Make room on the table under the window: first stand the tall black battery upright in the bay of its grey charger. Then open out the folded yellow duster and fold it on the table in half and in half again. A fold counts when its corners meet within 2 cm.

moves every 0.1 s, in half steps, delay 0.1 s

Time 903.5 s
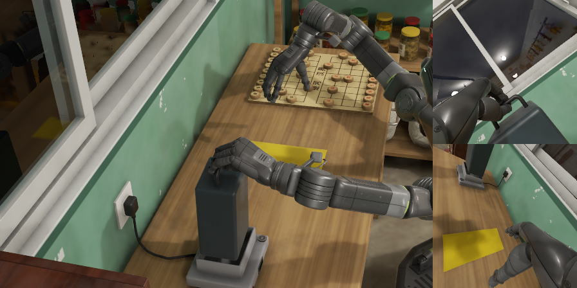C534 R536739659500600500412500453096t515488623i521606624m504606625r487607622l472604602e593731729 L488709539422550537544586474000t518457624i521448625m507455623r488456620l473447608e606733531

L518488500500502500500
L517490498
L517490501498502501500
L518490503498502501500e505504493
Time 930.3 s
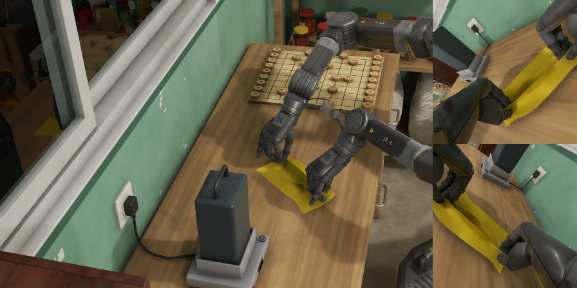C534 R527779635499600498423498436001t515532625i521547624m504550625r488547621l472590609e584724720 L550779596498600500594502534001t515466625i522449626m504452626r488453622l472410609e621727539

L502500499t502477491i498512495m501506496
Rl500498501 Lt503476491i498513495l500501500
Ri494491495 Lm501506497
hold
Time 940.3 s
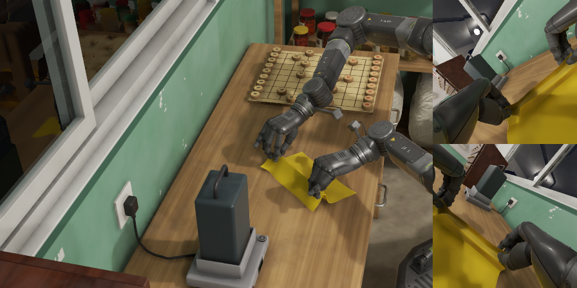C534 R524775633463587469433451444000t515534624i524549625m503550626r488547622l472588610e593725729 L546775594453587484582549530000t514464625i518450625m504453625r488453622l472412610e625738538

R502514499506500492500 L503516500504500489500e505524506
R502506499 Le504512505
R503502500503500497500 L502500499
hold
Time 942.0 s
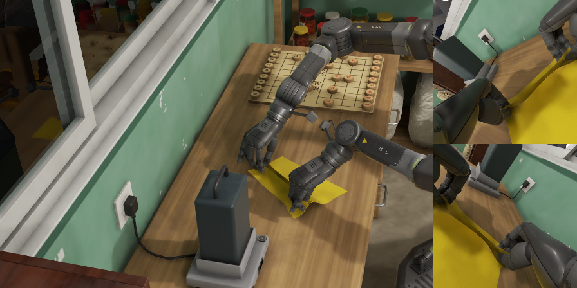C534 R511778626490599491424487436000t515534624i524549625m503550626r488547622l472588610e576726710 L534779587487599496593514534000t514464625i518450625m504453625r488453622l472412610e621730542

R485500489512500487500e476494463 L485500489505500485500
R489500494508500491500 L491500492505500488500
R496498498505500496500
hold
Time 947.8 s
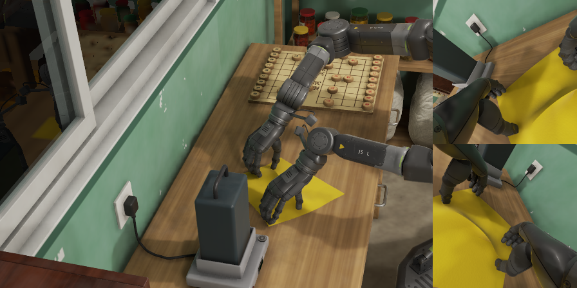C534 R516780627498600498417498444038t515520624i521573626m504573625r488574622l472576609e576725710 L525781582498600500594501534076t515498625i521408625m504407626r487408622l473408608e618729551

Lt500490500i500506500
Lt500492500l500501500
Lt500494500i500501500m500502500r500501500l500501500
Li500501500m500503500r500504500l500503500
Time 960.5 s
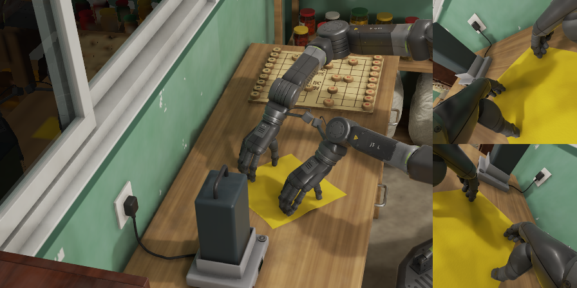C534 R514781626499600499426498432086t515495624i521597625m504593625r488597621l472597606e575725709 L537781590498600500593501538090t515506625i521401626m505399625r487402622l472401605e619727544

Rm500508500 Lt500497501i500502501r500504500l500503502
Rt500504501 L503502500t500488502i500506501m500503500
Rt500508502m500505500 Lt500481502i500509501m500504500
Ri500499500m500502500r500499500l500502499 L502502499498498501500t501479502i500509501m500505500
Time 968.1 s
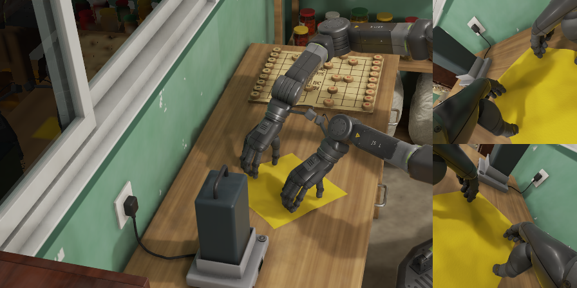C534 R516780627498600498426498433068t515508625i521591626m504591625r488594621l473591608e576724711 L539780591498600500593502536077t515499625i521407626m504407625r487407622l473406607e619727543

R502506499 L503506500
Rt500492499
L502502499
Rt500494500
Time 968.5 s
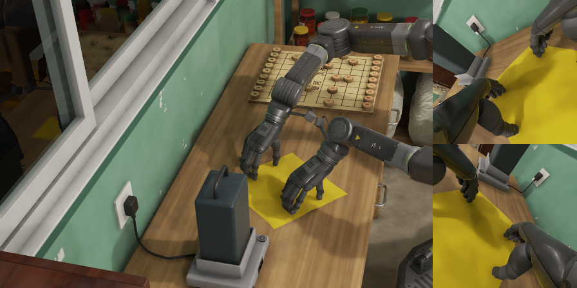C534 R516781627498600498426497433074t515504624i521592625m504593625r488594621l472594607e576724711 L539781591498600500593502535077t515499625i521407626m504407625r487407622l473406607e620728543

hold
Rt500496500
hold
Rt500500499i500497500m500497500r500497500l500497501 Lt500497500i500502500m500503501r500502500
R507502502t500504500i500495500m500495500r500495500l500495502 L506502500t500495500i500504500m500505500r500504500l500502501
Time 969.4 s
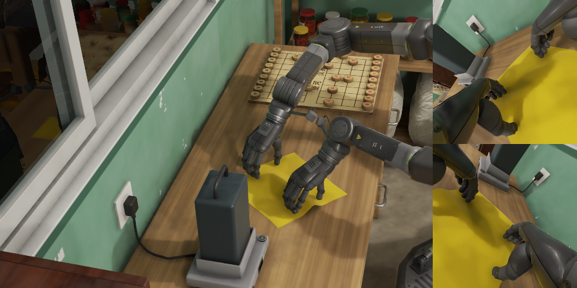C534 R517781628498600499426498433065t515506624i521585625m504586625r488586621l473586609e577724712 L540781591498600500593502536066t515494624i521413625m504413625r487412622l473409609e620728543

R508502506t500506500i500495500m500495500r500495500l500495500 L510502502t500495500i500505500m500505500r500504500l500507501
R508502503t500506500i500495500m500495500r500495500l500495500 L508502501t501495500i500505500m500505500r500504500l500506500
R508502503t500506500i500495500m500495500r500495500l500495500 L510502499t501495500i500505500m500505500r500505500l500505500
R508502503t500505500i500495500m500495500r500495500l500495500 L510502499t501495500i500505500m500505500r500505500l500504500
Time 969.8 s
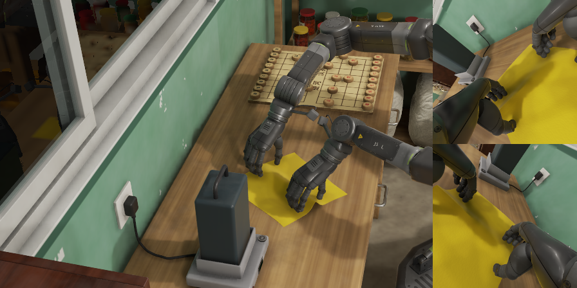C534 R518781629498600499426498433053t515511624i521579625m504580625r488580621l472580609e578724713 L541781592498600500593502535055t514488624i521419625m504419625r487417622l473417609e620728542

R508502506t500505500i500495500m500495500r500495500l500495500 L508502501t501495500i500505500m500505500r500505500l500505500
R508502506t500505500i500495500m500495500r500495500l500495500 L508502501t500496500i500505500m500505500r500505500l500505500
R507502505t500505500i500495500m500495500r500495500l500495500 L508502501t500496500i500505500m500505500r500505500l500504500
R508502503t500504500i500495500m500495500r500495500l500495500 L508502501t500496500i500505500m500505500r500506500l500505500
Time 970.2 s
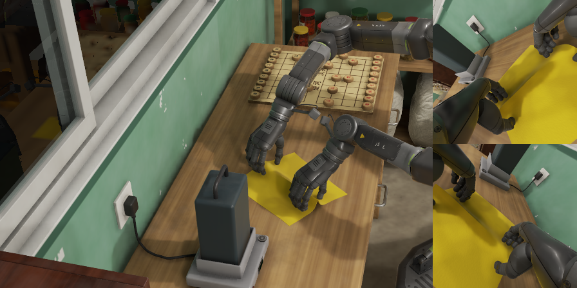C534 R519781630498600498426498433042t515516624i521573625m504573625r488574621l472573609e578724714 L543781593498600500593502535044t515484624i521425626m504425625r487424622l473423609e620728542

R508502503t500504500i500495500m500495500r500495500l500495500 L510502502t500496500i500505500m500505500r500506500l500505500
R507498505t500504501i500495500m500495500r500495500l500495500 L511498501i500506500m500505500r500506500l500505500
R507494505t500504501i500495500m500495500r500495500l500495500 L510492499t501497501i500506500m500505500r500506500l500505500
R507490505t500504500i500495500m500495500r500495500l500495500 L507490499t501497501i500506500m500505500r500506500l500505500
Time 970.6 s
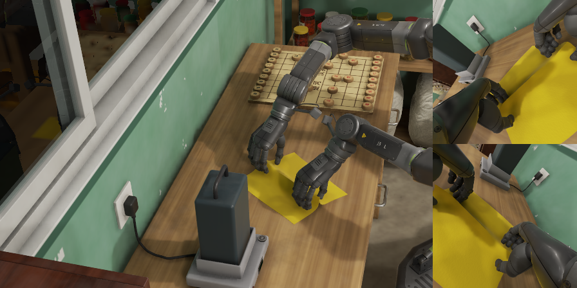C534 R520780631498600498426498433033t515520624i521569625m504568625r488569621l472568609e579724715 L544781593498600500593502535035t515479624i521430626m504430625r487430622l473428609e620729541

R507488505t500506500i500495500m500495500r500495500l500495500 L507488502t500496500i500506500m500505500r500506500l500505500
R507490502t500506500i500495500m500495500r500495500l500495500 L507490502t500494500i500506500m500505500r500506500l500505500
R506494500t500505500i500494500m500495500r500495500l500495500 L506494500t500494500i500506500m500505500r500506499l500505500
R504496502t500505500i500494500m500495500r500495500l500495500 L506496500t500495500i500506500m500505500r500506499l500505500
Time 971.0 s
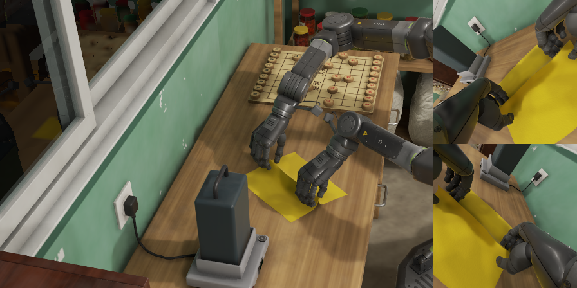C534 R521779632498600498426497433019t515527625i521562626m504561625r488562621l472561609e580723716 L545779593498600500593502535021t515474625i521439626m504437625r487439622l472435609e620728541

R504498502t500505500i500494500m500495500r500495500l500495500 L506498500t500495500i500506500m500505500r500506500l500505500
R506498500t500505500i500494500m500495500r500495500l501495500 L506498500t500495500i500506500m500505500l500505500
R506498500t500505500i500494500m500495500r500495500l501494500 Lt500495500i500507500m500505500r500505500l500505500
Rt500506500i500494500m500495500r500495500l500495500 L504498499t500494500i500507499m500505500r500506500l500505500
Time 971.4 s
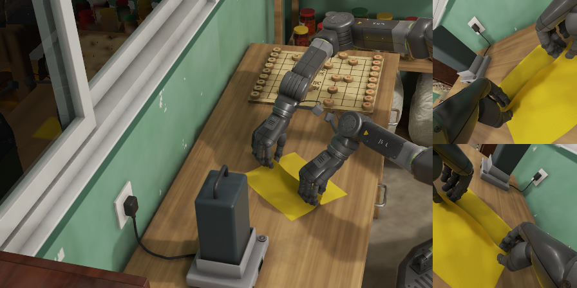C534 R521779632498600498426497433007t515533625i521554626m504555625r488555622l472554609e580723717 L545779593498600500593502536009t515468625i521446626m504443625r487445622l472441609e621728540

Rt500506500i500493499m500495500r500495500l500495500 Lt500494500i500508498m500505500r500506500l500505500
Rt500506500i500494499m500495500r500495500 Lt500494500m500505500r500505500l500506500
Rt500507500m500495500r500495500 Lt500493500m500505500r500504500l501506500
Rt500508499m500495499r500496500 Lm500505500l501505500
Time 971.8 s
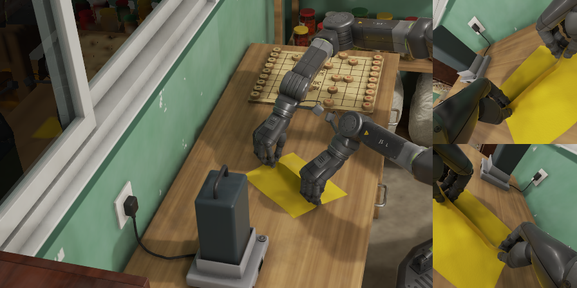C534 R521779632498600498426497433000t515536626i521551626m504551626r488549622l472549609e580723717 L546779593498600500593502536001t515464626i522449626m504449626r487451622l472448609e621728540

R503498500t501512496i499493497m500496498 Lt500492497m500502499
Rt502521492i499488495m500494496 L503498500t501483494i499510496m500504497
Rt503528489i498485494m501492496 Lt502475490i498515494m500506496
Lt502472490i498515494m500507497
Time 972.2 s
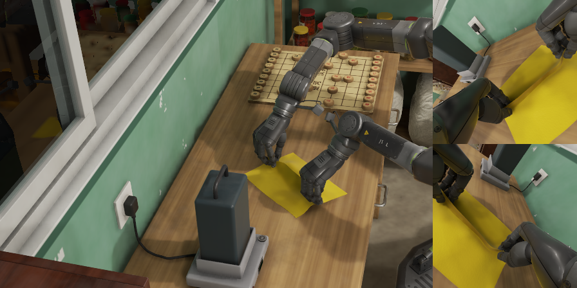C534 R522779632498600498426497433000t516536626i523549625m504549626r488547622l472549609e580723717 L546779594498600500593502536000t515464625i522449626m504450625r487452622l473451609e621728540

Rt502528489
Rm500493496 Lt502473489
Ri494488495 Lt501472489
Lm502508496
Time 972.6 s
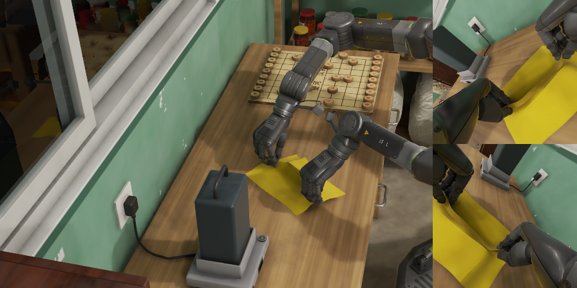C534 R522779632498600498426497433000t516537626i525548625m505549626r488547622l472549609e580723717 L546779594498600500593502536000t517463626i527450626m503450626r487452622l473451609e621728541

hold
hold
hold
R497480500i498486494 L500480497498498501500e497484500
R495460497498502501500 L498462494500496503500e494474500
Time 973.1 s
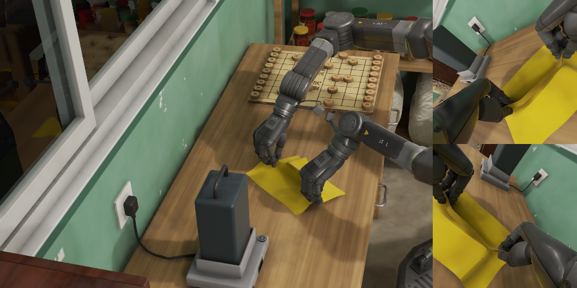C534 R522779632498600498426498433000t515537626i522549625m505549626r488547622l472549609e580722717 L546779594498600500593502536000t517463626i527450626m505449626r487453622l473451609e620727541

R492448497 L496448493500496503500
R492446497500502503500 L496448490498496504500
R488444495498504504500 L491444487497496505500
R482440492495504507500 L486442483497496505500
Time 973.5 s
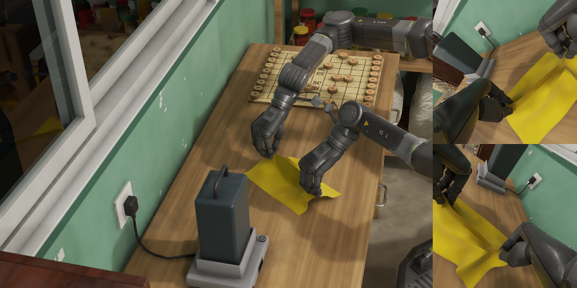C534 R520769631497600497425496434000t512536625i517550625m505549626r488547622l472549609e579720716 L544769592496600499592505539000t518463626i527450626m505449626r487453622l473451609e619721540

R478438490495504507500 L484440482497496508500
R477438489494504508500 L483440480495496510500
R473444487492504509500e489486488 L477446477495496510500
R467452484494504511500 L472454477494496511500
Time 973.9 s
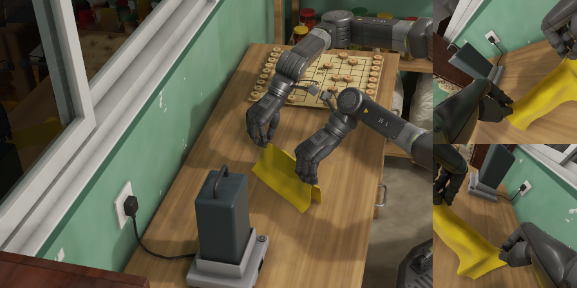C534 R515758628492599493423490437000t512536625i517550625m505549626r488547622l472549609e578718714 L540757589490599496591511541000t518463626i527450626m505449626r487453622l473451609e619716540

R462462480492504512500 L468466472493496514500e497478505
R460472479492504512500 L465472469493496514500
R462476480492504512500 L465478469495496512500
R467482484494502511500 L472484474494498511500
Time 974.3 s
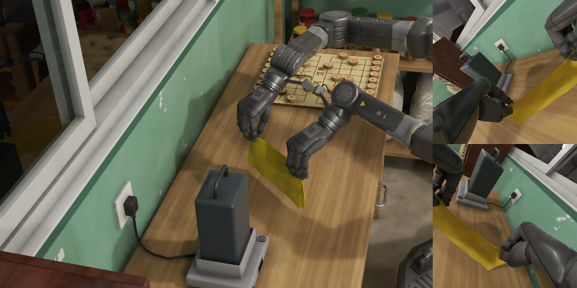C534 R507751623485598488423480440000t512536625i517550625m505549626r488547622l472549609e575718710 L532751584482598492588520543000t518463626i527450626m505449626r487453622l473451609e618713541

R481488493495502507500 L484488482
hold
R498494504
hold
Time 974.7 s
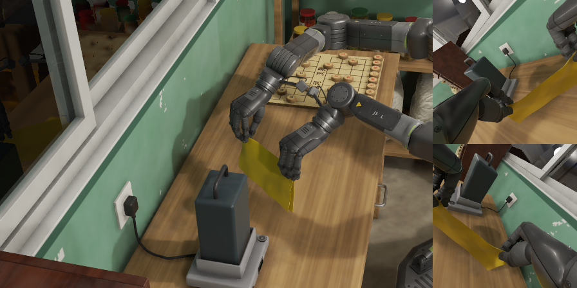C534 R504749621481597485423476441000t512536625i517550625m505549626r488547622l472549609e574718709 L528749582478597490587524543000t518463626i527450626m505449626r487453622l473451609e618712542

hold
hold
hold
hold
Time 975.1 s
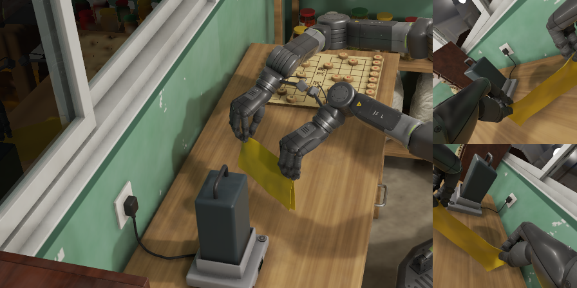C534 R504749621481597485423476441000t512536625i517550625m505549626r488547622l472549609e574718709 L528749582478597490587524543000t518463626i527450626m505449626r487453622l473451609e618712542

hold
hold
hold
hold
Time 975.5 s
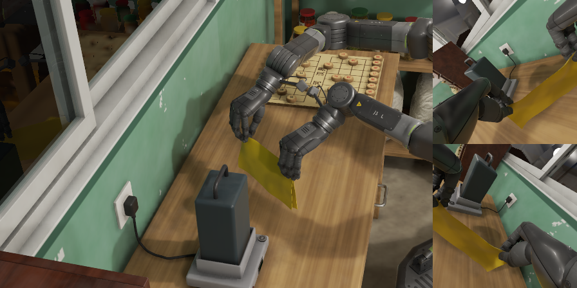C534 R504749621481597485423476441000t512536625i517550625m505549626r488547622l472549609e574718709 L528749582478597490587524543000t518463626i527450626m505449626r487453622l473451609e618712542

hold
hold
L503498495
hold
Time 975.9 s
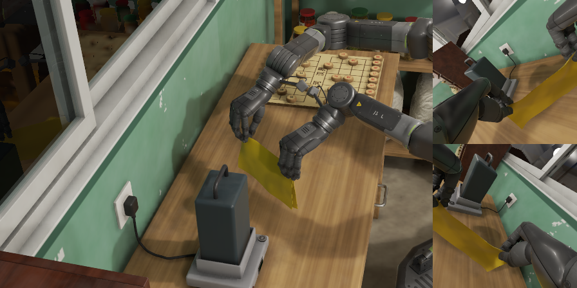C534 R504749621481597485423476441000t512536625i517550625m505549626r488547622l472549609e574718709 L528749582478597490587524543000t518463626i527450626m505449626r487453622l473451609e618712542

hold
hold
hold
hold
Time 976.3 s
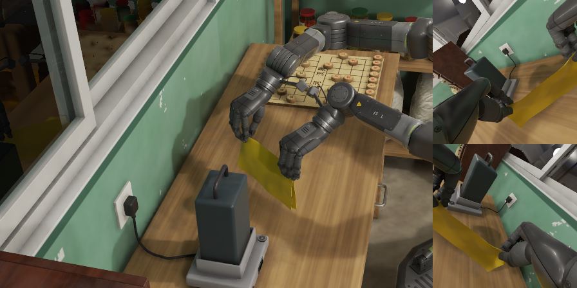C534 R504749621481597485423476441000t512536625i517550625m505549626r488547622l472549609e574718709 L528749582478597490587524543000t518463626i527450626m505449626r487453622l473451609e618712542

hold
hold
hold
hold
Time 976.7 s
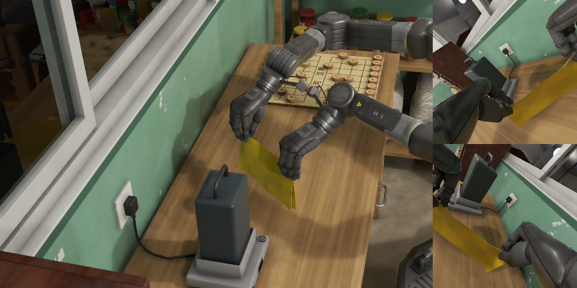C534 R504749621481597485423476441000t512536625i517550625m505549626r488547622l472549609e574718709 L528749582478597490587524543000t518463626i527450626m505449626r487453622l473451609e618712542

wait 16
R502504506497500505500 L507506496497498508500
R508512509492502512500 L511514501493498514500
R519522515489502518500 L519524507490498516500
R526528520487502519500 L529528512489498521500
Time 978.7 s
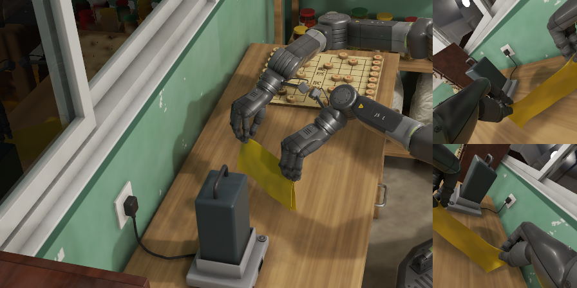C534 R504751622476595481424470442000t512536625i517550625m505549626r488547622l472549609e577720713 L529751583472595487585531543000t518463626i527450626m505449626r487453622l473451609e619714541

R537532524489502515500 L538534520492498518500
R542534527491502511500 L543536521494498511500
R543536528494500508500 L545540521495500507500e505546503
R542540530495500507500 L545542524495500507500e505552506
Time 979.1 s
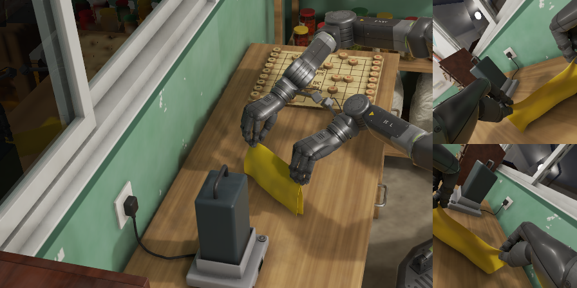C534 R512759626467591475427458446000t512536625i517549625m505549626r488547622l472549609e585722722 L536758587463591481580542542000t518463626i527450626m505450626r487453622l473451609e619721540

R541540528497502505500 L544544523497498505500e508560509
R541542528497502505500 L544542523497498505500e511558512
R538538525 L543538521e512558514
R535534525498500504500 L540536521498500504500e513556512
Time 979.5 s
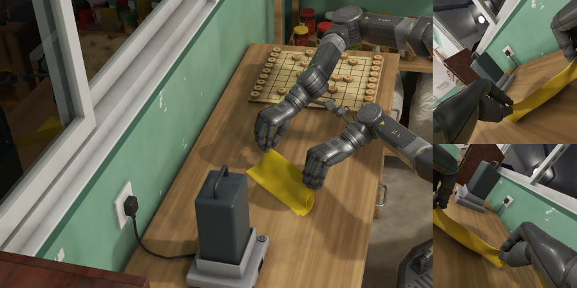C534 R520767631463589472428454448000t512536625i517549625m505549626r488547622l472549609e591722728 L544767592459589479578546542000t518463626i527450626m505450626r487453622l473451609e621733542

R534530523 L536534519498500504500e515558514
R533526522500500503500 L534530518497500503500e516554515
R530526522498500504500 L534526515497500503500e515544514
R530526522 L533526516e516540515
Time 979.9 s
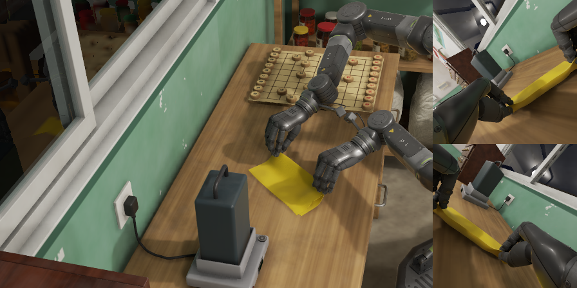C534 R527774636461588471429452448000t512536625i517549625m505549626r488547622l472549609e595721731 L551774596457588478577548541000t518463626i527450626m505450626r487453622l473451609e625744545

R528524520 L532526515500500503500e519544515
R524520519498500501500 L527524513e522546516
R516512512 L518514505498500501500e515532511
hold
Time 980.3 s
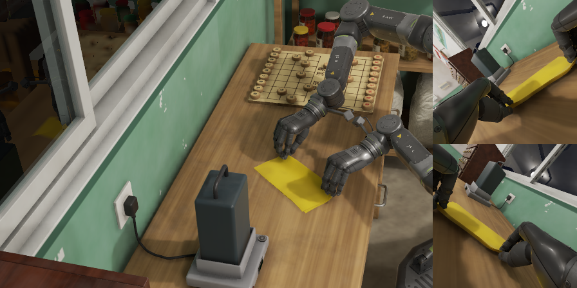C534 R532779639460587470430450449000t512536625i517549625m505549626r488547622l472549609e597720733 L556779599456587478577550541000t517463626i527450626m505450626r487453622l473451609e628750547

L504500499
hold
hold
Rt504522492i502489496m500498498r499504501l499503501 Lt500477491i493510496m500504497r500497500l499497500
Rt503499499i503509502m499517502r498521504l495516503 Lt498495497i494496500m499491500r499489501l496487502
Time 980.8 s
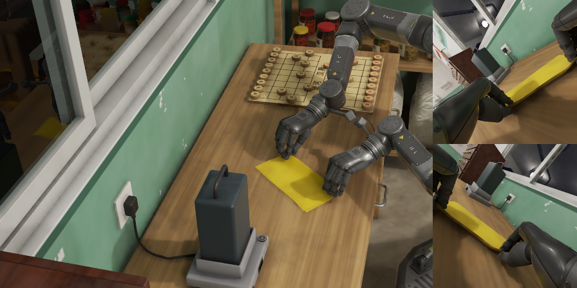C534 R533779639460587470430450449000t513536626i518549625m505549625r488548622l472550610e597719733 L557779600455587477576550541000t517463626i526450626m505450626r487452622l473451609e628752547

Rt502472501i503540503m499539502r498538502l498536501 Lt498516499i497480501m499475501r498470502l498472501
R498500501501502502500t501462499i502544500m500542500r498542499l501542496 Lt499523499i500472500m500473500r499471500l501471500
Rt500456498i501535499r501528497l504529494 Lt500525499i499475499m500480499r501480499
Rt500457495i501516497m500514498r502513497 L503500500500500500500t499523500i499485498m500491499r502491498l502491498
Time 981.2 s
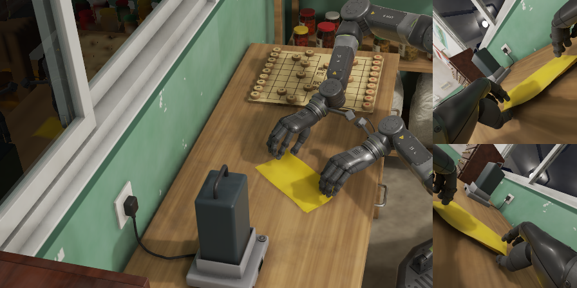C534 R532778639458586470430449449052t516523626i521589627m504591626r485591623l471592608e597719733 L557779599455586477576550541035t516474623i522425626m504423626r486422623l472420610e628752547

Rt500457493i500507498m500505499r502505498l501505498 Lt499522500
Rt500456492 Lt499521500
Rt501457490 Lt499522500
Lt499522500
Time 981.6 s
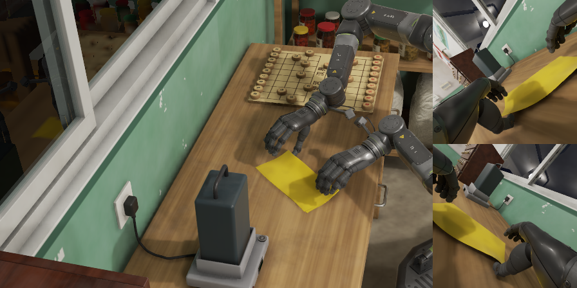C534 R531776639458586470430449450070t516511626i521596626m504596625r487596621l472597606e597719733 L557778599455586477576551541046t516481622i521420625m504420625r488419622l472418609e628752547

R508522503t501461490
R510524502t499464490 Lt499520500
R511522504t499466491 L505506503t499520500
R514522504t502467491 L508504503t499521500
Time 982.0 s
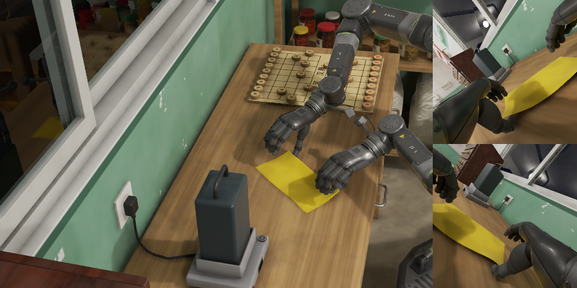C534 R532776640459586470430449449074t517507626i521596625m504596625r487596621l472597606e598718734 L557778599455586477576550541050t516484622i521420625m504420625r488419622l472418609e628752548

R515518505t502468492 L512504508
R519516507t501470492 L516502510
R523512511t500473492 L519500513t499516500
R527508513t499476493 L523496514t499514500
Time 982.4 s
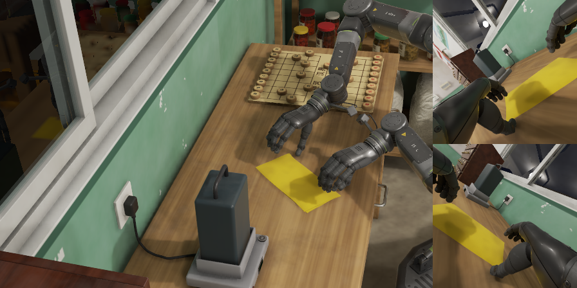C534 R534775641459587471430450449078t519502625i521596625m504596625r487596621l472597606e599716735 L560777601455586477576550541055t515490623i521420625m504420625r488419622l472418609e628752548

R526496512t500480494 L524486516t499510499
R525480510t500487496 L522470513t500507499
R514470507502498499500t500493497 L518456505502502499500t500498500e490480501
R504468499506496495500t498505502 L513452494503502495500t500490501e491476489
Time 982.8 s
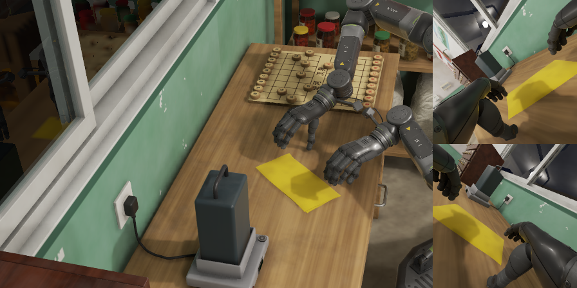C534 R538772644460587471429451449095t519486620i521596625m504596625r487596621l472597606e602710737 L564772604456587478577549541064t515498623i521420625m504420625r488419622l472418609e627751549

R498472494511492488500t496510504 L511452479503504492500t500489501e494478478
R495474494512490484500t497510504 L510454472504508489500e494470466
R492470494514488482500 L512454465505510488500e493456453
R491470489517486483500 L514460456505510488500e504462444
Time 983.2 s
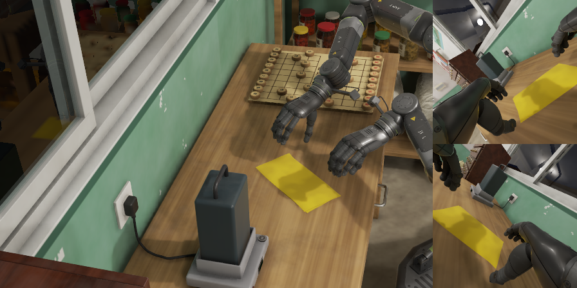C534 R537767643472593477429463440085t515496624i521596625m504596625r487596621l472597606e602709737 L566762599461591482582542538053t515488624i521419625m504420625r488419622l472418609e626744542

R494472484518480481500t500502500 L516466446505512488500e518476436
R496478477515474484500 L517472437504514489500e529484430
R498488470514468488500 L516474433504516489500e533486428
R496494469513466491500 L517474432504516489500e539486429
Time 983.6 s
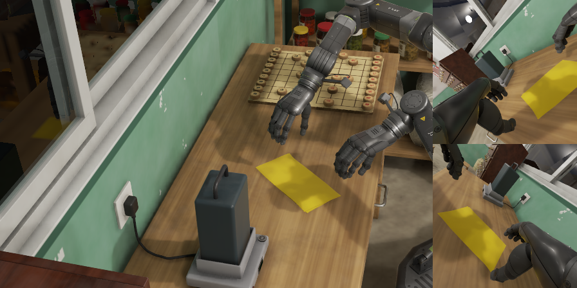C534 R536763639486598484437479425083t515498624i521596625m504596625r487596621l472597606e597716733 L569756587468594488589534531053t515488624i521419625m504420625r488419622l472418609e631740527

R495494467512466492500 L517474432504516489500e541482432
R497494466510466494500 L517472435504516489500
R498496467510464494500 L517474435505516488500
R496496469512464495500 L516474433505514488500
